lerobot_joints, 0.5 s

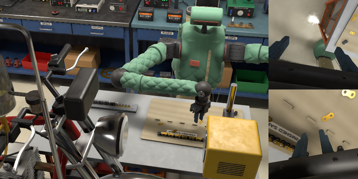R joints 96 32 -83 106 -82 99 33, 716 -30 71, 0 0 -100, -67 74 0, 28. L joints 116 65 -83 106 110 -116 46, 647 427 279, 0 0 -100, 0 -100 0, 110. Torso joints 479. Base. Camera 2142 -201 1342, -79 -11 -60, -12 99 -1
{"right_j1.pos": 96.4, "right_j2.pos": 32.1, "right_j3.pos": -82.8, "right_j4.pos": 106.3, "right_j5.pos": -82.3, "right_j6.pos": 98.6, "right_j7.pos": 33.0, "right_grip.pos": 26, "left_j1.pos": 115.7, "left_j2.pos": 65.4, "left_j3.pos": -82.8, "left_j4.pos": 105.9, "left_j5.pos": 109.9, "left_j6.pos": -115.5, "left_j7.pos": 45.7, "left_grip.pos": 100, "t1.pos": 479.0, "forward.pos": 0.0, "left.pos": 0.0, "turn_left.pos": 0.0}

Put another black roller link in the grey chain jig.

{"right_j1.pos": 96.5, "right_j2.pos": 21.2, "right_j3.pos": -84.2, "right_j4.pos": 97.2, "right_j5.pos": -83.6, "right_j6.pos": 97.1, "right_j7.pos": 43.0, "right_grip.pos": 26, "left_j1.pos": 115.7, "left_j2.pos": 65.4, "left_j3.pos": -82.8, "left_j4.pos": 106.0, "left_j5.pos": 109.9, "left_j6.pos": -115.5, "left_j7.pos": 45.9, "left_grip.pos": 100, "t1.pos": 479.2, "forward.pos": 0.1, "left.pos": 0.0, "turn_left.pos": 0.0}
